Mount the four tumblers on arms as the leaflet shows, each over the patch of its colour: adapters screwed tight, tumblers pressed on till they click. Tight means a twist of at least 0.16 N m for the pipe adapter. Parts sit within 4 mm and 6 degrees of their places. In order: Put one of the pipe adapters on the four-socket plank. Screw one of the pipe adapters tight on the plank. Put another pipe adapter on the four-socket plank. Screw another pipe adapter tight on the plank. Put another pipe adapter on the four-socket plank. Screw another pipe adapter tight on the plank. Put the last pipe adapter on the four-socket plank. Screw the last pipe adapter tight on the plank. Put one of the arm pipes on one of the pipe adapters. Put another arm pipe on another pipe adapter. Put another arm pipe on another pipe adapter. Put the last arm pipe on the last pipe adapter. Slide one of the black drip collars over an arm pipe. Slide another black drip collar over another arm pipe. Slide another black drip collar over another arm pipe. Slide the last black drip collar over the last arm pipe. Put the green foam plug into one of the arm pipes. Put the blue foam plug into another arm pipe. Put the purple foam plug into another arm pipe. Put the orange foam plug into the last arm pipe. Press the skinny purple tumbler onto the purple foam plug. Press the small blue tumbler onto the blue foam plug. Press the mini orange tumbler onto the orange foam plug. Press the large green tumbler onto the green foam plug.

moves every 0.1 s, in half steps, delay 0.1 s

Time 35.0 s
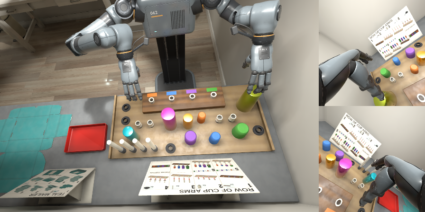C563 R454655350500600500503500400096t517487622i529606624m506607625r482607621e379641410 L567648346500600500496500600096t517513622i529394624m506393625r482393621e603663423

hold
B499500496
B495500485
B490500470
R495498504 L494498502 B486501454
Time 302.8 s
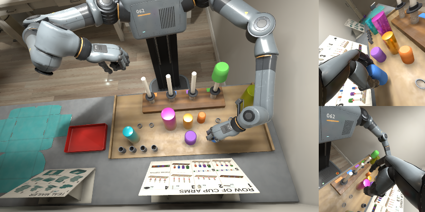C563 R445619348500600500597500526031t517514624i526579625m506544575r487541566e365602394 L541704308500600500597500524039t516483623i526425625m506428624r487459558e581629390

L497382503501508502500
L491384508503508501500
L478390520502510499500
L462398534500512500500
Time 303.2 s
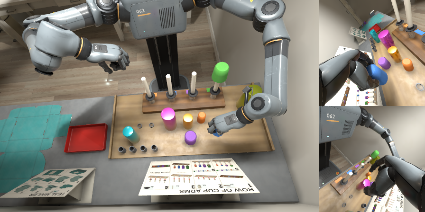C563 R446619348500600500597500526031t517514624i526579625m506544575r487541566e365602394 L539679309500600500598500518039t516483623i526425625m506428624r486458556e585617392

L447410549500510500500
L437422560501510502500
L427438569501512502500
L423452573503512501500
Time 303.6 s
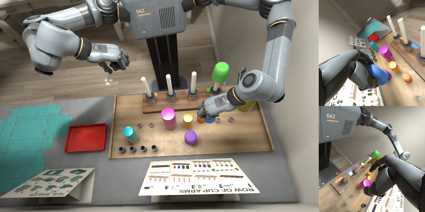C563 R445619348500600500597500526031t517514624i526579625m506544575r487541566e365602394 L528661320500600499599500510039t516483623i526425625m506428624r486458556e588607397

L417460575502512499500e504468514
L417468575500510500500e500470511
L418470577501510502500
L419470579503510501500
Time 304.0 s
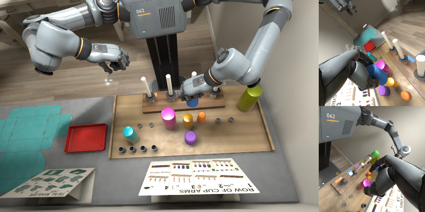C563 R445619348500600500597500526031t517514624i526579625m506544575r487541566e365602394 L510653336501600499600499502039t516483623i526425625m506428624r486458556e589600401

L418470577503510501500
L417470575501510502500
L424472570501508502500
L432476564501506502500
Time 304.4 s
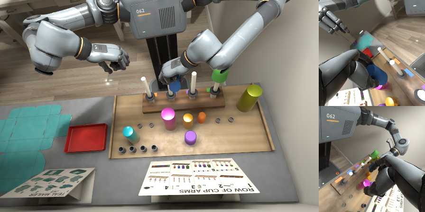C563 R446619348500600500597500526031t517514624i526579625m506544575r487541566e365602394 L493646353500600500600500495039t516483623i526425625m506428624r486458556e587596400

L444480553500506500500
L456486543
L474502525501502502500
L490516511
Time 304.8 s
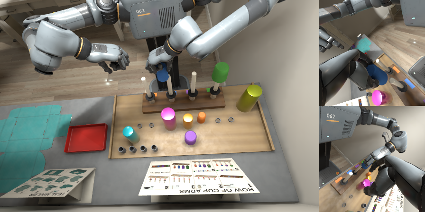C563 R445619348500600500597500526031t517514624i526579625m506544575r487541566e365602394 L482642363501600499600499491039t516483623i526425625m506428624r486458556e583592397

L499516503
hold
hold
hold
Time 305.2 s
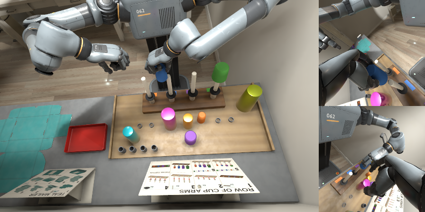C563 R446619348500600500597500526031t517514624i526579625m506544575r487541566e365602394 L481645364500600500600500491039t516483623i526425625m506428624r486458556e583593397

L507500506
L517500510
L523502514
L526504515t505468491r500499500
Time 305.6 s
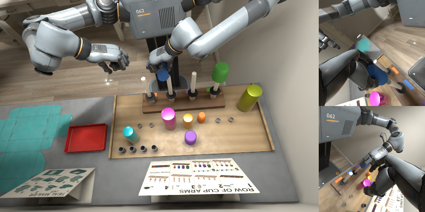C563 R445619348501600500597499526031t517514624i526579625m506544575r487541566e365602394 L483645365500600500600500491039t516483623i526425625m506428624r486458556e585593398

L522506515
L516508513
L509510507
L505512502
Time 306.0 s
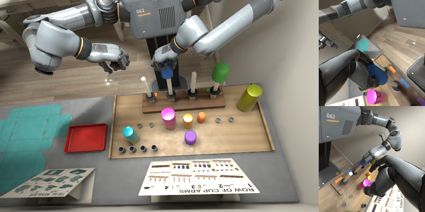C563 R446619348500600500597500526031t517514624i526579625m506544575r487541566e365602394 L487646368499600500600501491039t518483624i526425625m506428624r486457556e589594403

L502516499
L500520500
L500524500
L500530500
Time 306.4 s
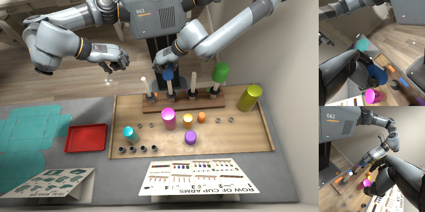C563 R445619348500600500597500526031t517514624i526579625m506544575r487541566e365602394 L488650368500600500600500491039t518483624i526425625m506428624r486457556e589595403

L500536500
L500540500
L501534502e498504496
L500526500
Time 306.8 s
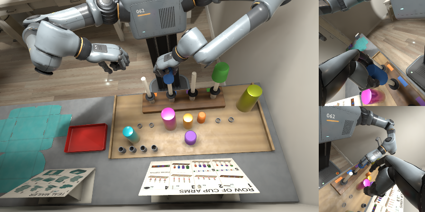C563 R445619348500600500597500526031t517514624i526579625m506544575r487541566e365602394 L488658368500600500600500491039t518483624i526425625m506428624r486457556e589598401

L500516500
L500510500
L500504500
hold
